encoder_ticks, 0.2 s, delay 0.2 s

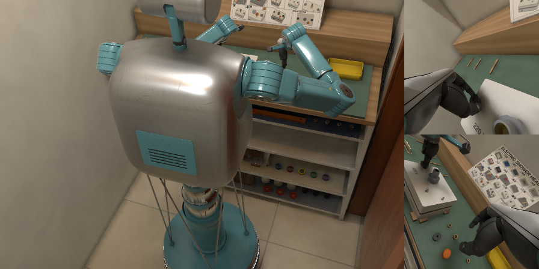R joints 41 44 -37 114 43 -77 25, 499 -216 979, 0 0 -100, 94 34 0, 25, tips 15 19 124, 16 75 126, 6 44 74. L joints 50 -6 -42 72 -13 -116 94, 538 92 935, 1 -1 -100, -43 -90 0, 11, tips 15 -29 124, 15 -67 125, 7 -45 63. Torso joints 360. Base. Camera -765 -413 1984, 60 29 -74, 32 -94 -10
2514,2553,1628,3343,2540,1170,2334,25,15,19,124,16,75,126,6,44,74,2615,1977,1570,2864,1898,728,3114,11,15,-29,124,15,-67,125,7,-45,63,360,0,0,2048

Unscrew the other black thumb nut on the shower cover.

2514,2553,1628,3342,2540,1171,2334,25,16,19,124,16,75,126,6,44,74,2587,1946,1626,2867,1819,740,3066,0,17,-40,122,17,-57,123,7,-45,63,361,0,0,2048
